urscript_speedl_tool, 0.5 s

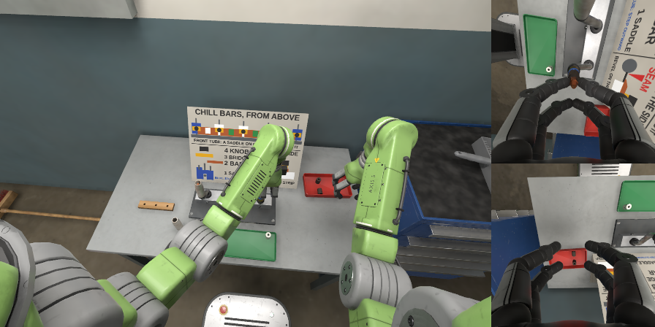R 318 625 332, 0 100 0, -100 0 8, 35, tips 18 -26 146, 18 26 146, -18 26 146, -18 -25 146. L 73 684 368, 0 100 -1, -1 1 100, 9, tips 19 13 146, 18 -12 145, -18 -6 143, -18 6 143. Base. Head 5 55. Camera 1667, 0 82 57, 100 0 0

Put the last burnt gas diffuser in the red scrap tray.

speedl(in_tool([0.000, 0.000, 0.000, 0.00, 0.00, 0.00]), a=5) # right
rq_move(183) # right
set_thumb([0.000, 0.000, 0.000]) # right
set_index([0.000, 0.000, 0.000]) # right
set_middle([0.000, 0.000, 0.000]) # right
set_ring([0.000, 0.000, 0.000]) # right
speedl(in_tool([0.002, 0.014, 0.000, -0.01, 0.00, -0.73]), a=5) # left
rq_move(255) # left
set_thumb([0.000, 0.000, 0.000]) # left
set_index([0.000, 0.000, 0.000]) # left
set_middle([0.000, 0.000, 0.000]) # left
set_ring([0.000, 0.000, 0.000]) # left
set_base([0.000, 0.000, 0.000])
set_head([0.00, 0.00])
